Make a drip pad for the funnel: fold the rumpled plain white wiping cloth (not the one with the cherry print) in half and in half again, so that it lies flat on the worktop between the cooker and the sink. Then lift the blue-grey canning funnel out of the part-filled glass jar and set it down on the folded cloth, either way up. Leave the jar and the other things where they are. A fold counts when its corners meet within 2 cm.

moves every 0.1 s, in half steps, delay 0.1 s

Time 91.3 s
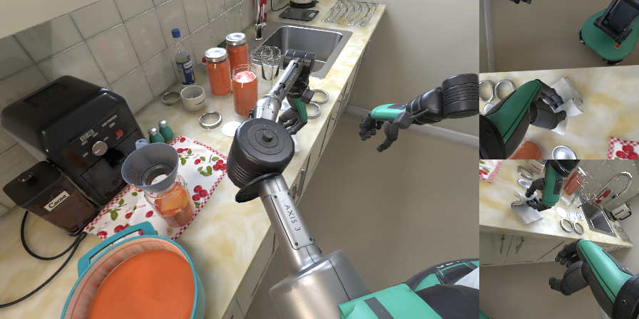C549 R579622362501600499458501591036t515521624i521572626m504573626r487573622l473575609e674586332 L522632383435576495424435494005t516463624i521442625m504443625r487447621l473445609e500575311

L523516501497500533500i500507498
L521512501499500528500m500503499
L513508500499500521500t501486495
L509506500499500512500
Lr500501500
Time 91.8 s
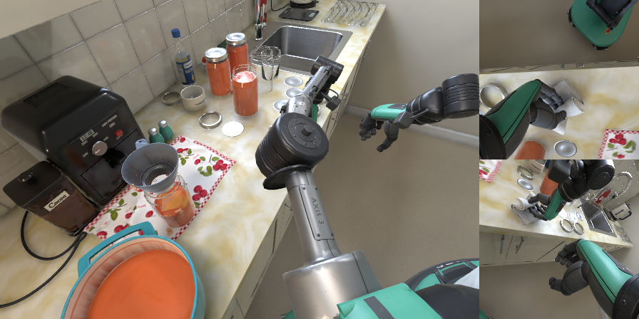C549 R579622362501600499458501591036t515521624i521572626m504573626r487573622l473575609e675586332 L526635384420559494441419495004t516463624i521443625m504444625r487447621l473445609e514577315

L502500499501502502500
hold
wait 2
L500500500
Lt500493497i499502499m500499499r500495501l499496501
Lt499505500i500493501m500491501r500488501l499489501
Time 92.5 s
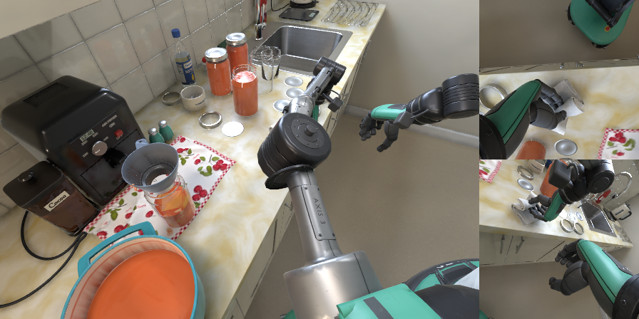C549 R579622362501600499458501591036t515521624i521572626m504573626r487573622l473575609e675586332 L526635384418557494443418495004t516463624i521443625m504444625r487448621l473445609e515577315

Lt499514501i500487501m500486501r500485500l500485500
Lt499515501i500487501m500487501r501490499l500489500
Li500492500r500491499l501491499
Lm500497500r500494500l500495500
Lt500501500
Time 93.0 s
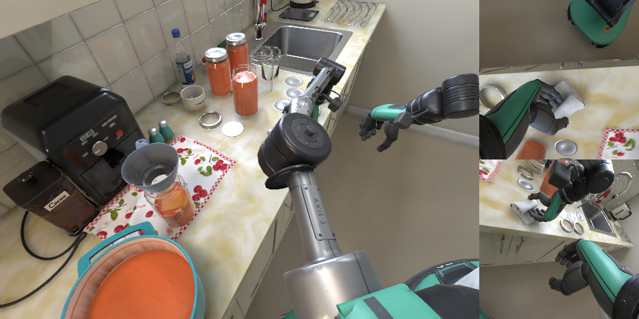C549 R579622362501600499458501591036t515521624i521572626m504573626r487573622l473575609e675586332 L526635384418557494443418495034t515477624i521429626m504428626r488431621l473428609e515577315

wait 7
L504496500
L509492500
L518484500
L527478500e518506504
L532470501502496499500e522508504
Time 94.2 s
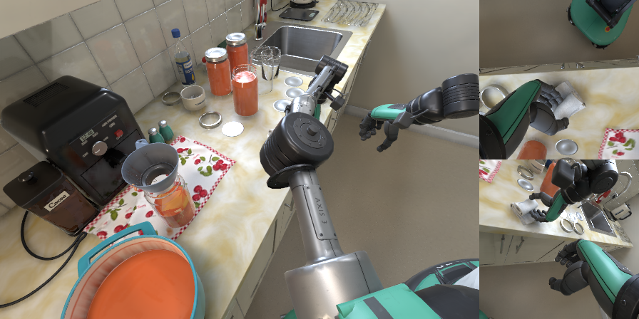C549 R579622362501600499458501591036t515521624i521572626m504573626r487573622l473575609e675586332 L528634384418557494443418495035t515478624i521428626m504428626r488428622l472426609e516577315

L528468501504492498500e520504503
L519462502511488499500e505496502
L512460501515482499500
L500458500521476496500
L493460499522472495500
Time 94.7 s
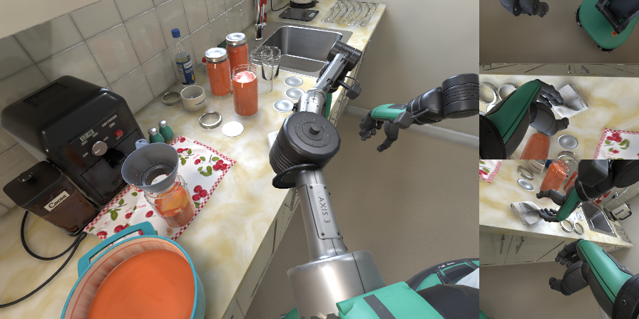C549 R579622362500600499458501591036t515521624i521572626m504573626r487573622l473575609e675585332 L534625384419559491443419485035t515478624i521428626m504428626r488428622l472426609e519576315

L489456501525470496500
L489456501523470497500
L493460499521472496500
L495466498518476495500
L496476500514484497500
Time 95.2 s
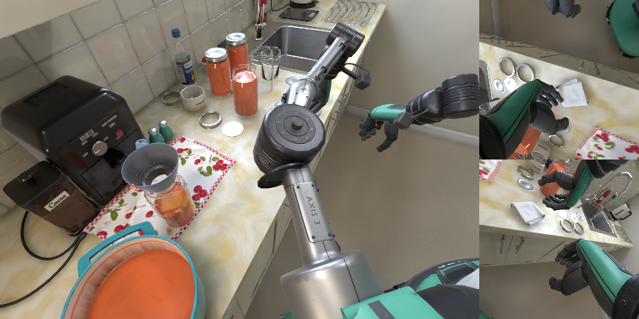C549 R579622362501600499458501591036t515521624i521572626m504573626r487573622l473575609e675585332 L532615384425564484447427456035t515478624i521428626m504428626r488428622l472426609e511570313

L496484500509490500500
L497492499504494500500
hold
L500500500
hold
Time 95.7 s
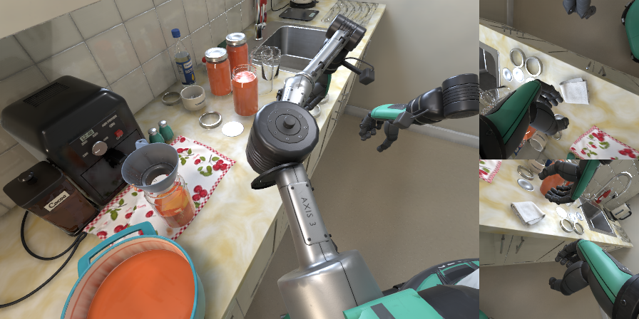C549 R579622362501600499458501591036t515521624i521572626m504573626r487573622l473575609e675585332 L531611384428567482451432446035t515478624i521428626m504428626r488428622l472426609e509568312

R500500500
R495502503 L495502498503498496500
R489506506500496500500 L488506495504496491500
R479510511500492500500 L476514492509490482500e447500485
R470514516501490502500 L467520488512486476500
R464516517501488502500 L460522484515482472500
R463516519500488500500 L459522483516482469500
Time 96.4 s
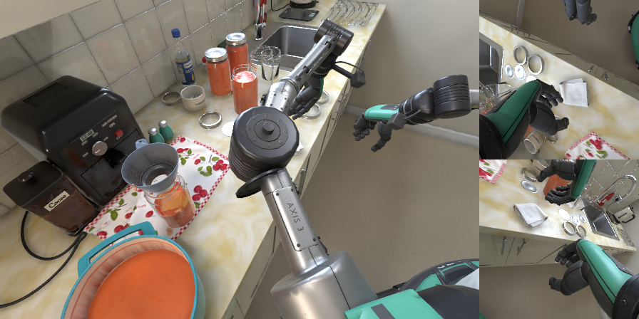C549 R576624364500600499454501589036t515521624i521572626m504573626r487573622l473575609e672587334 L528614383436575482447441439035t515478624i521428626m504428626r488428622l472426609e499569309

R463518519500488500500 L459524483516482469500
R463518519501488502500 L459526485516482469500
R463518519501488502500 L459526485516482469500
R464518518501488502500 L458526484515482468500
R464518518501488502500 L459526483516482469500
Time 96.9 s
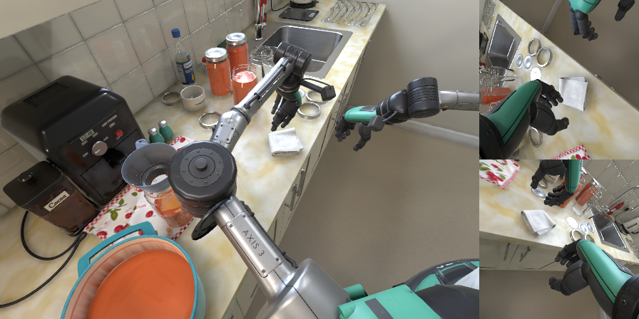C549 R566628369500600500445500583036t515521624i521572626m504573626r487573622l473575609e665589338 L519621379461591486445465424035t515478624i521428626m504428626r488428622l472426609e478575298

R463518519501486502500 L459528483516482469500e441530438
R463518519502486499500 L459528483516482469500e446526435
R464518518502488499500 L459528483514482470500
R466518517501490502500 L465530484513484473500
R470520516501490502500 L473532487511484478500
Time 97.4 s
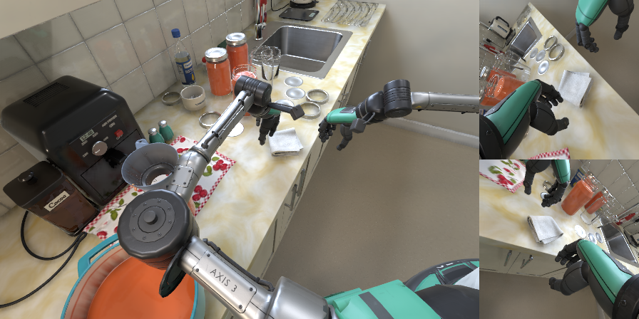C549 R557633374501600500435500576036t515521624i521572626m504573626r487573622l473575609e657591341 L509628375489599495452490413035t515478624i521428626m504428626r488428622l472426609e464583282

R477524512501492502500 L486538491507486487500
R480526508501494502500 L497542495503490494500
R485526506 L504544495501490497500
R484524504500498500500 L505540497500490500500
R488518504500498500500 L504532498
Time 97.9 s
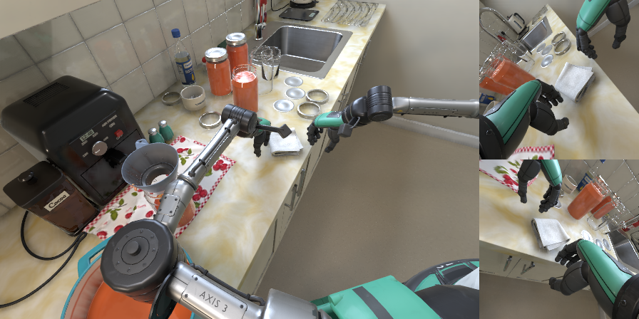C549 R550640377500600500431500572036t515521624i521572626m504573626r487573622l473575609e652594343 L507638373500600500462500408035t515478624i521428626m504428626r488428622l472426609e460589275

R492512502 L504520498500496500500
L502510499500498500500
hold
hold
hold
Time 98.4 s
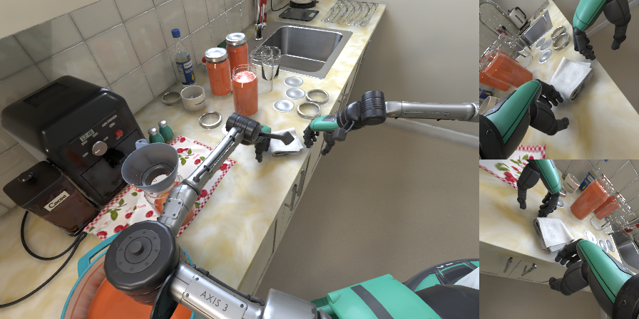C549 R549643378500600500430500571036t515521624i521572626m504573626r487573622l473575609e650595343 L507643373500600500465500406035t515478624i521428626m504428626r488428622l472426609e460590275

R496500502 L502500499
R492498502 L504500500
R487496500 L507500501
R483494502 L507498501
R482496500
R484498499 L502498499
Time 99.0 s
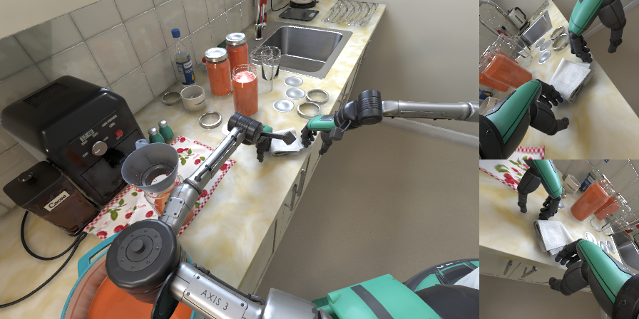C549 R546642378500600500430500571036t515521624i521572626m504573626r487573622l473575609e648595344 L508643373500600500465500406035t515478624i521428626m504428626r488428622l472426609e460590275

R487498497
R487498497
R490498498
R493500499
hold
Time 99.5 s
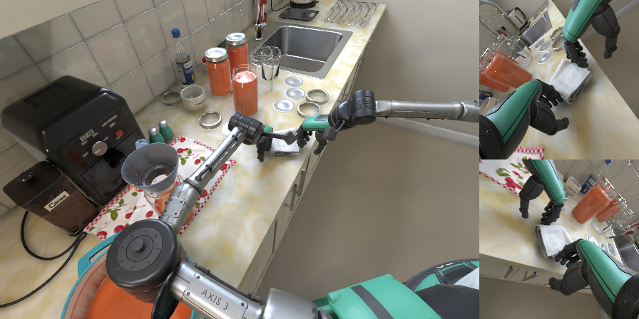C549 R543642378500600500430500571036t515521624i521572626m504573626r487573622l473575609e644595344 L509643373500600500465500406035t515478624i521428626m504428626r488428622l472426609e460590275

hold
hold
R508498498
R515496499
R527496500
R533494499
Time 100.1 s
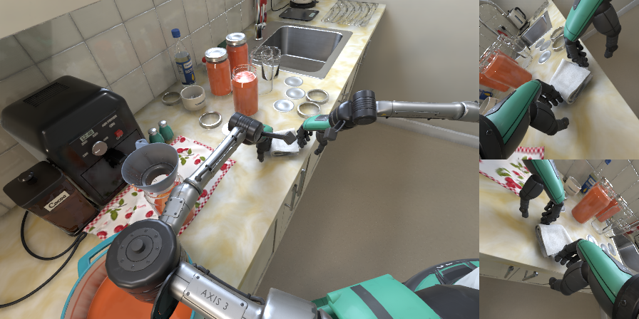C549 R544642378500600500430500572036t515521624i521572626m504573626r487573622l473575609e646595344 L509643373500600500465500406035t515478624i521428626m504428626r488428622l472426609e460590275

R531496500
R522496500
R512498501
hold
hold
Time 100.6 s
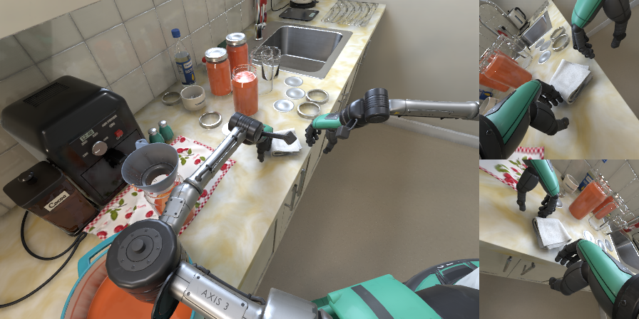C549 R550641378499600500430499572036t515521624i521572626m504573626r487573622l473575609e651595343 L509643373500600500465500406035t515478624i521428626m504428626r488428622l472426609e460590275

R502494499t500498500i500503499m500502500r500503500l500503500 L497494499
R502490499t500492500i500508499m500508500r500508500l500508500 L496488500
R503482501t500487500i500514500m500513500r500513500l500513500 L493474499500498500500
R503476501t500483500i500517500m500516500r500515500l500515498 L490460498501496502500
R504470503500502500500t500482500i500517500m500517500r500517500l500514496 L489438497503492501500e496474488
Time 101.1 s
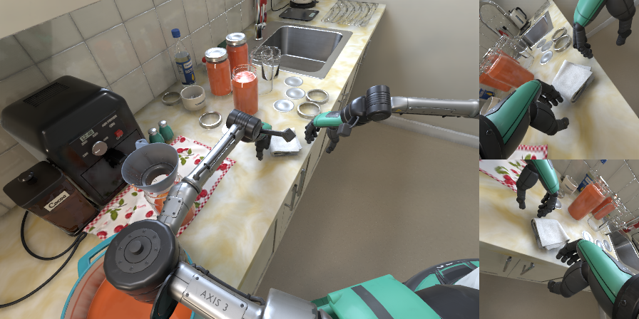C549 R550638378500600500430499571056t515512624i521583626m504583626r487583622l472587610e652594343 L507640373500600500466500406035t515478624i521428626m504428626r488428622l472426609e460589275

R501470502500504500500t500483500i500514501m500517500r500518500l500510496 L491424496505488502500
R500468504503508501500t500485499i500514499m500515500r500516500l499512494 L493412495505482502500
R497472504503508501500l500508496 L494412492505478502500
R494474505503510501500l500506497 L488414486505476502500
R489482506503512501500 L484422477508474503500
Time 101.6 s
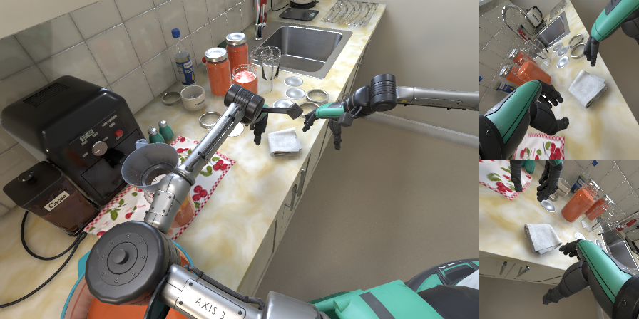C549 R550631379499600502434498575096t515489623i521605624m504605626r487606622l473602604e651590343 L505620372498600505480504402035t515478624i521428626m504428626r488428622l472426609e459583272

R485488506503516501500t500499500 L475434465509470504500
R480494506504520500500 L468444456511466503500
R479498507505522502500 L463452447511464503500
R476500506505522502500 L463454445511464503500
R476500506505522502500 L463454445509464504500
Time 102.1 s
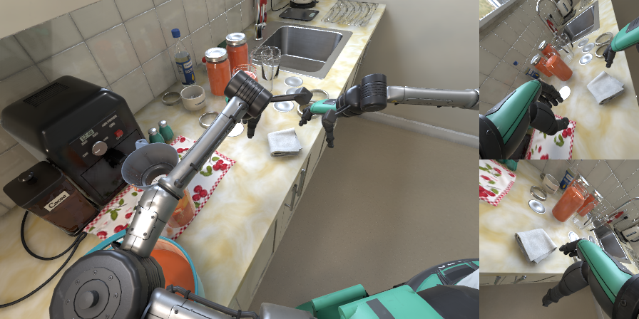C549 R546629381498600505447495584096t515488623i521605624m504606626r487607622l472604603e645589344 L497605362493599513508513401035t515478624i521428626m504428626r488428622l472426609e456579263

R476500506505520502500 L461454446509462504500
R478500505504520503500 L461454446509462504500
R478500505504522503500 L461456446509464504500
R476500506505522502500 L463456445509464504500
R475502504505522502500 L460458444508464503500
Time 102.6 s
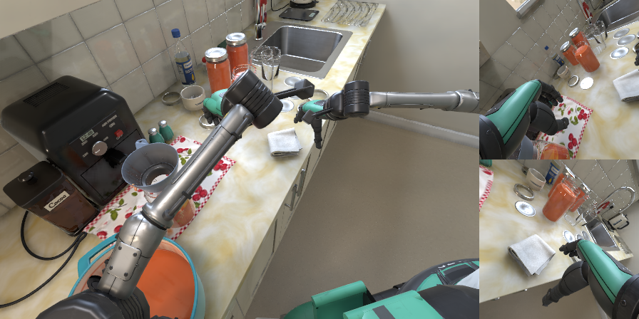C549 R540629382498600508464492593096t515488623i521605624m504606626r487607622l472604603e637588345 L487593349485597519538523411035t515478624i521428626m504428626r488428622l472426609e454578253

R478502505504520500500 L457464443508466503500
R479504504504518500500 L456474442508468503500
R479506504505516502500 L452486437506468503500
R481508503504516503500 L449496436506470503500
R483510502503516501500 L446500435506472503500
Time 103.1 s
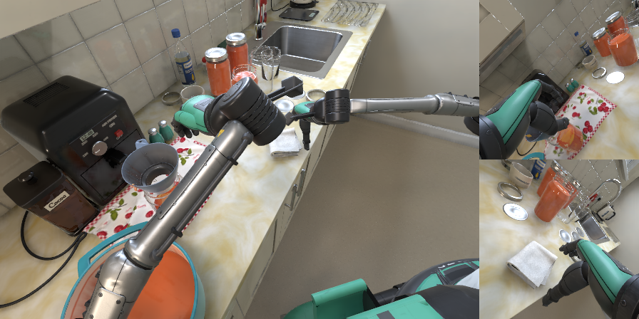C549 R534631383498599512480488597096t515488623i521605624m504606626r487607622l472604603e627588345 L475586334477595521562531428035t515478624i521428626m504428626r488428622l472426609e453580243

R483510502503514501500 L446502435506474503500
R485510501503512501500 L451504440505476502500
R488508502503510501500 L458504450505480502500
R491506500503508501500 L470502464504484503500e504518469
R494504501503506501500 L481502476501490502500e502514483
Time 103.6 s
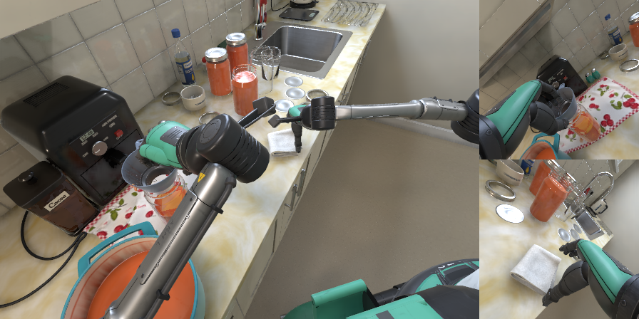C549 R530633384499599514491486599096t515488623i521605624m504606626r487607622l472604603e620589344 L462586319471593522574537444035t515478624i521428626m504428626r488428622l472426609e454585228

Le499508494
L498498496
L500498500
hold
hold
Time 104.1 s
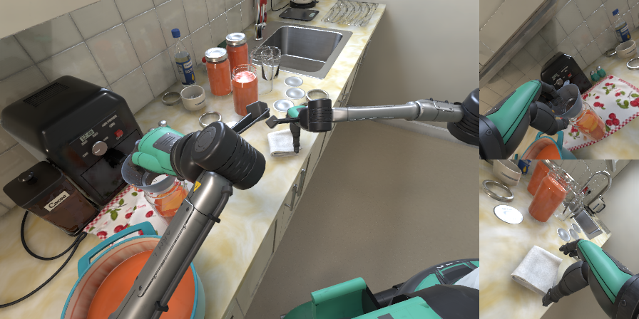C549 R530633384499599515493485599096t515488623i521605624m504606626r487607622l472604603e618590344 L461586317470593521576537446035t515478624i521428626m504428626r488428622l472426609e455587226

hold
R500504504
R499510507
R498518510
R497524508498500501500
R498528505
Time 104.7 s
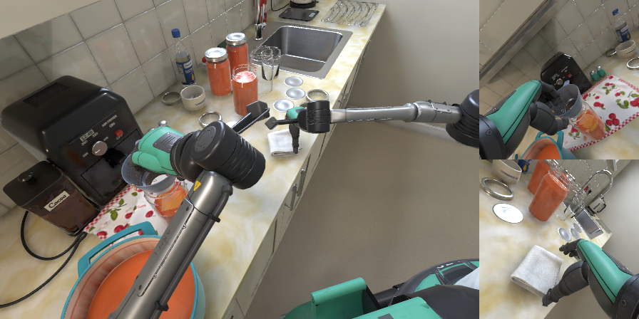C549 R530635385499599515493485599096t515488623i521605624m504606626r487607622l472604603e618591344 L461587317470593521576537446035t515478624i521428626m504428626r488428622l472426609e455587226

R501530502
R500526500
R500520500
R500510500
hold
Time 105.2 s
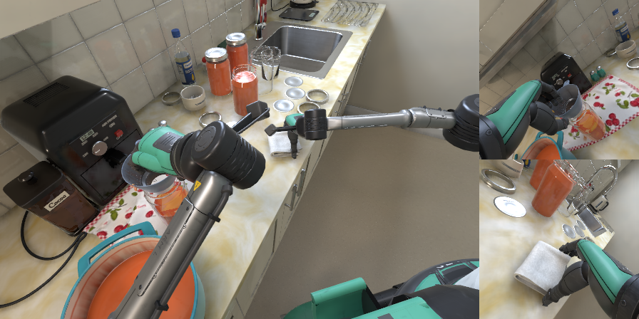C549 R529643386499599514493486599096t515488623i521605624m504606626r487607622l472604603e617594343 L461587317470593521576537446035t515478624i521428626m504428626r488428622l472426609e455587226

hold
Rt500504501i500498500m500498499r500497500l500498501
R501498497t500506501i500496501m500495499r500495500l500496502
Rt500506501i500494501l500496502
R502500495t500506501i500495501m500494500r500496500
Rt500505502i500496501m500499501r500494500l499499501
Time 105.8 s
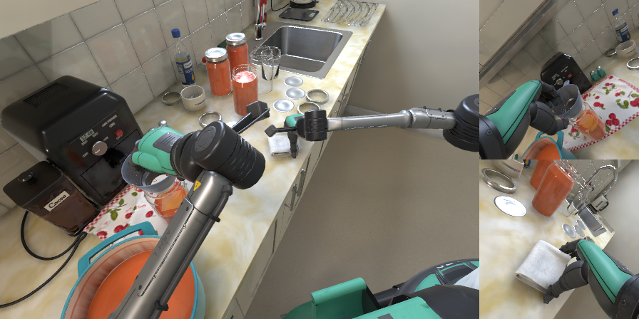C549 R529642386499599514493486599093t515493624i521600625m504601625r487602622l473597606e617594343 L461587317470593521576537446035t515478624i521428626m504428626r488428622l472426609e455587226

R501500497t500511503i500494501m500498501r500494500
Rt500515502i499492501m500497500l499499500
hold
Rt501509500r500499500
R500502500t501506500i500497500m500498500r500497500l500499501
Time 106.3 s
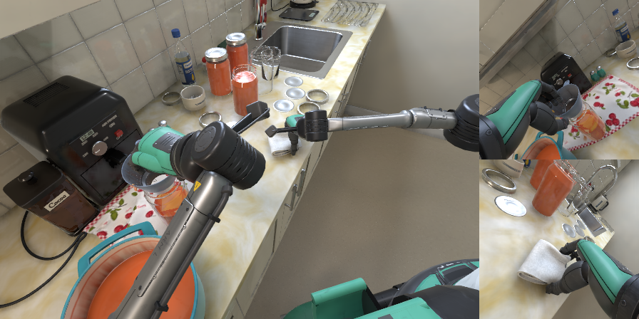C549 R529642385499599514493486599071t515508627i520591627m504597625r488596622l472595606e618594343 L461587317470593521576537446035t515478624i521428626m504428626r488428622l472426609e455587226

Rt500500499i500499499r500496500l500498501
Rt500496499i500501499
Rt500495499r500497500l500497501
Ri501500500m500498500r500497500l500497501
Rt500496499i501500500r500497500
Rt500496499m500499500
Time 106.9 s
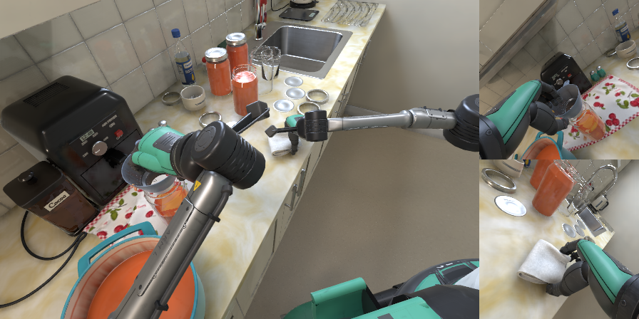C549 R529642385499599514493486599071t515507626i521591626m504595625r488590622l472592608e618594343 L461587317470593521576537446035t515478624i521428626m504428626r488428622l472426609e455587226

Rr500498500l500499501
Rm500499500r500498500l500498501
hold
hold
hold
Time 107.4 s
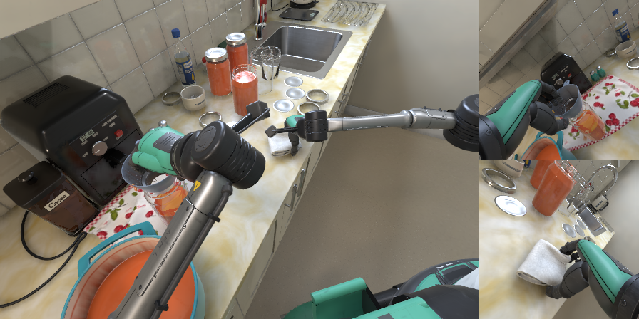C549 R529643385499599514493486599073t515504625i521591626m504593625r488587622l472589609e618594343 L461587317470593521576537446035t515478624i521428626m504428626r488428622l472426609e455587226

Rr500499500
Rt500497500i500501500m500501500r500501500l500501499
Rt500492500i500507500m500506500r500509501l500507497
Rt500486499i500513499m500511500r500516500l500514494
Rt500487498i500513498m500512500r500517499
Rt500491498l500508496
R500498500l500504498
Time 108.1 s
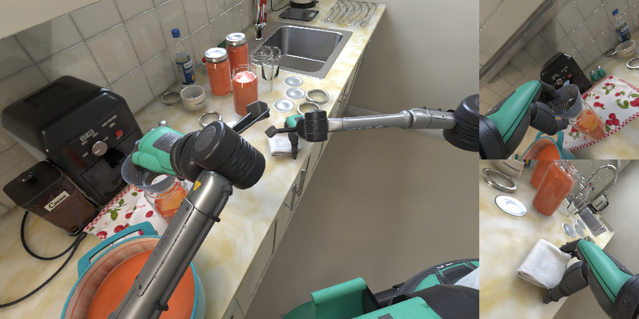C549 R529643385499599514493486599096t515490624i521604625m504605625r488604622l472602604e618594343 L461587317470593521576537446035t515478624i521428626m504428626r488428622l472426609e455587226

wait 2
Rt500501500
R502498499
R502496499
R500496500
hold
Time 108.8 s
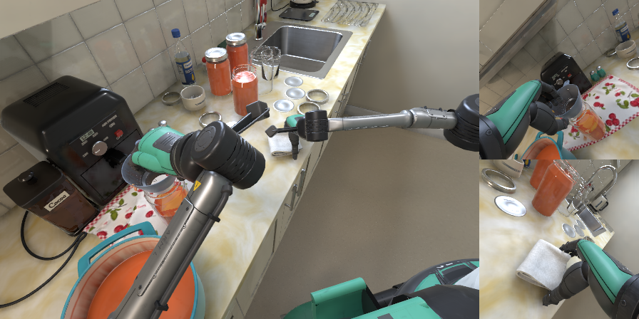C549 R530642385499599514493486599096t515488623i521606624m504606625r488606621l472604602e618594344 L461587317470593521576537446035t515478624i521428626m504428626r488428622l472426609e455587226

hold
R500496500
R500494500
R500486500
R500476500
R503464501
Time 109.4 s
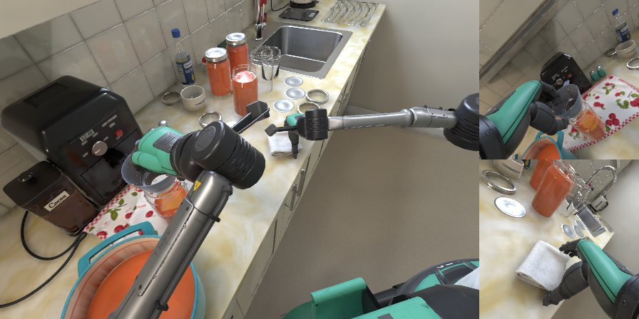C549 R529641385499599514493486599096t515488623i521606624m504606625r488606621l472604602e618593344 L461587317470593521576537446035t515478624i521428626m504428626r488428622l472426609e455587226

R505454502
R516450501497498499500
R531452500496494497500
R552454500495488498500
R573458498493484499500
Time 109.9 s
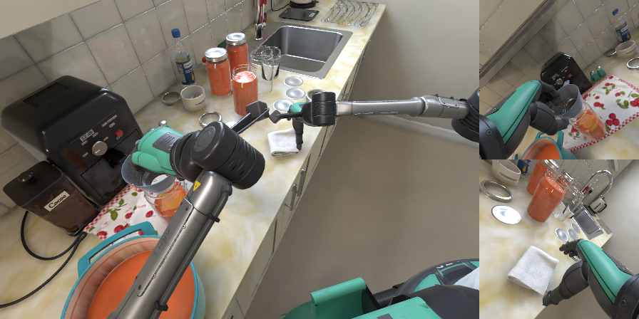C549 R532630385499599513491487599096t515488623i521606624m504606625r488606621l472604602e621588344 L461587317470593521576537446035t515478624i521428626m504428626r488428622l472426609e455587226

R589464497490484498500
R598472494490484498500
R604482491492482497500
R608490491493482499500
R610496490493484499500
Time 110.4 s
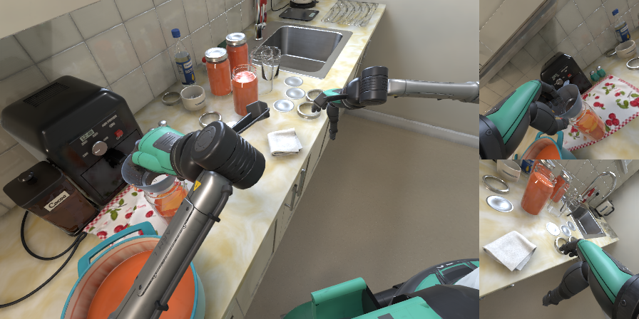C549 R554622384499600507477493597096t515488623i521606624m504606625r488606621l472604602e646585344 L461587317470593521576537446035t515478624i521428626m504428626r488428622l472426609e455587226

R613500491495484498500
R613502491494484497500
R613500491494484497500
R605500490495484498500
R595500491496486500500
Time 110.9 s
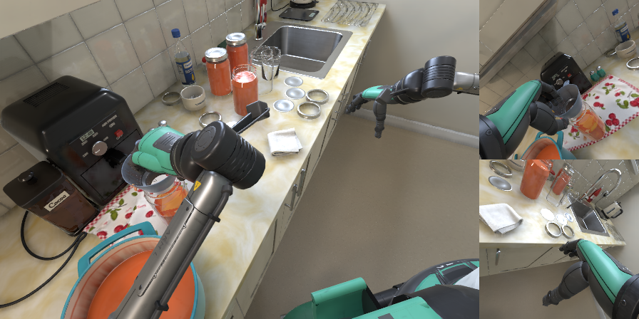C549 R583621382500600503463497593096t515488623i521606624m504606625r488606621l472604602e674587333 L461587317470593521576537446035t515478624i521428626m504428626r488428622l472426609e455587226

R573500494496490500500
R550500497497494499500
R526500498497496499500
R511500499
hold
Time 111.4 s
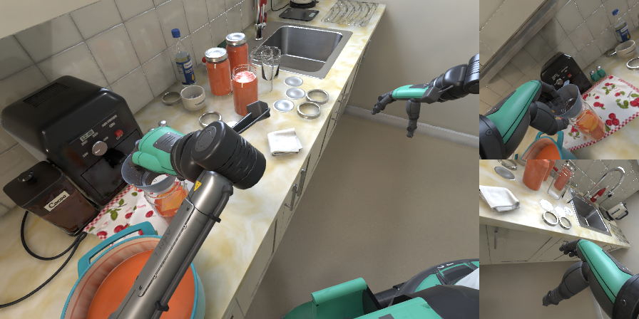C549 R600621380500600501455499589096t515488623i521606624m504606625r488606621l472604602e687588321 L461586317470593521576537446035t515478624i521428626m504428626r488428622l472426609e455587226

hold
hold
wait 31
R489500501500502500500t500508502i500494502m500498500r500497500l500498501
R477500503500504500500t500514502i500487502m500492500r500492500l500494503
R455500510499508498500t500516501i500485501m500488500r500487500l500491505
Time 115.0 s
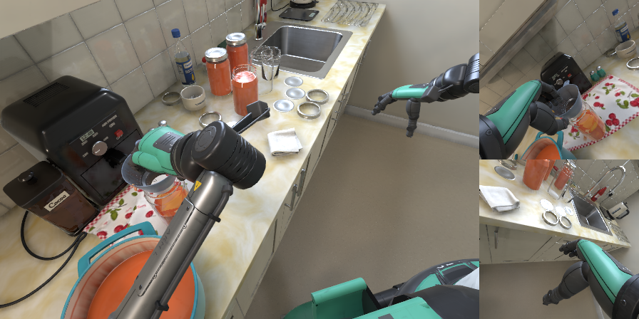C549 R599621381500600500456500590096t515492624i521603625m504605625r488604621l472602603e687588322 L461586317469593521576537446035t515478624i521428626m504428626r488428622l472426609e455587226

R438500514501512497500t500512500i500489500m500488500r500487500l500489505
R419500517502516499500t500510500i500491499m500488500r500487500l500488503
R408500518502518499500t500512500i500489500m500488500r500487500l500489502
R404500518500518500500t500513500i500489500m500488500r500488500l500489500
R402500519500518500500t500511500i500488500m500488500r500488500l500490500
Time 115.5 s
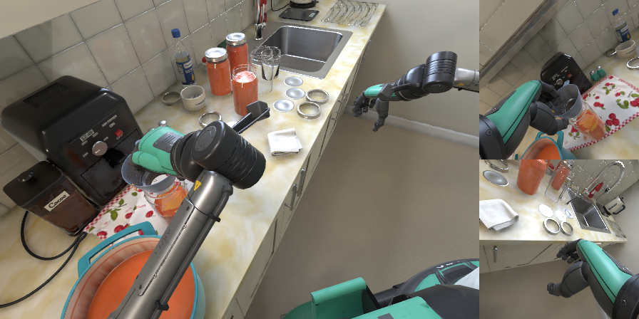C549 R580622384501600500467501594056t515513625i521582626m504585625r488583621l472583610e672588334 L461587317469593521576537446035t515478624i521428626m504428626r488428622l472426609e455587226

R402500519502518499500t500509500i500489500m500488500r500488500l500490500
R404500518502518499500t500502500i500495500m500489500r500495500l500496500
R410502517503516501500t500503500i500496500m500495500r500496500l500497500
R417506518503514501500t500501500m500500499
R427510515503512501500t501507498i500495499m500500499
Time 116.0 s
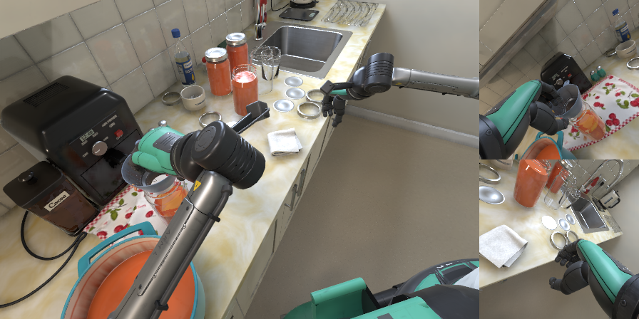C549 R556622389501600499482501598033t515522625i521570626m504571625r488571621l472573609e646586344 L461587317469593521576537446035t515478624i521428626m504428626r488428622l472426609e455587226

R438514514501510502500t500502500i500499500m500499500
R444516513501508502500t501506499i500497499m500497500
R448518513502508499500t500498501i500502501m500499501
R447518512502508499500i500502500
R449518511501508502500
